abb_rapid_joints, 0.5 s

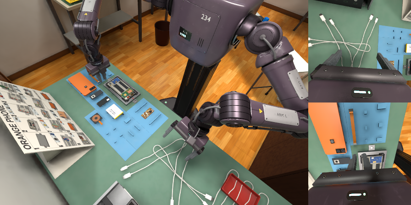R joints 100 66 -118 110 -71 -2 41, 420 -321 55, 0 0 -100, -100 -2 0, 19. L joints 34 62 -33 126 -84 -28 135, 451 223 126, 40 -15 -91, -3 -99 15, 110. Torso joints 741. Base. Camera 676 269 719, -43 -35 -83, -69 72 6
T_ROB_R: MoveAbsJ [99.9,66.1,-117.9,109.5,-70.7,-2.5,41.0], vmax, fine, tool0;
T_ROB_R: g_MoveTo 18.5;
T_ROB_L: MoveAbsJ [34.0,62.2,-32.7,126.0,-83.5,-27.8,135.0], vmax, fine, tool0;
T_ROB_L: g_MoveTo 110.0;
Set_torso [741.3];
Set_base [0.0,0.0,0.0];

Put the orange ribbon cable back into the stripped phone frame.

T_ROB_R: MoveAbsJ [101.4,74.2,-119.6,96.7,-70.6,0.6,21.3], vmax, fine, tool0;
T_ROB_L: MoveAbsJ [33.8,62.2,-32.8,125.8,-83.2,-28.0,134.7], vmax, fine, tool0;
Set_torso [743.2];
